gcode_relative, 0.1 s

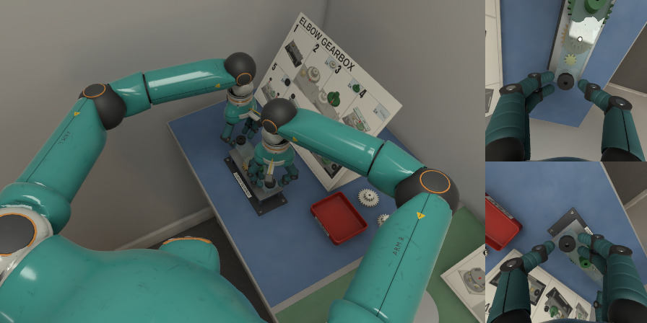R 463 -32 107, 0 2 -100, -20 98 2, 35, tips 0 -26 145, 12 25 146, -12 25 146. L 565 89 107, 0 1 -100, -90 43 0, 35, tips 0 27 145, 12 -26 146, -12 -26 146. Base. Camera -32 -160 895, 54 22 -81, 37 -93 -1

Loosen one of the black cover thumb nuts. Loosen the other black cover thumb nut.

T1 G91 G1 X0.0 Y0.0 Z0.0 A0.0 B0.0 C0.0 S26.0
T1 M100 (thumb) 0.0 8.0 -0.1
T1 M100 (index) 0.0 -8.1 0.1
T1 M100 (middle) 0.0 -8.6 0.1
T2 G91 G1 X-0.8 Y-0.1 Z-0.9 A0.0 B0.0 C0.0 S26.9
T2 M100 (thumb) 0.0 -8.6 0.1
T2 M100 (index) 0.0 7.1 0.1
T2 M100 (middle) 0.0 8.5 0.1
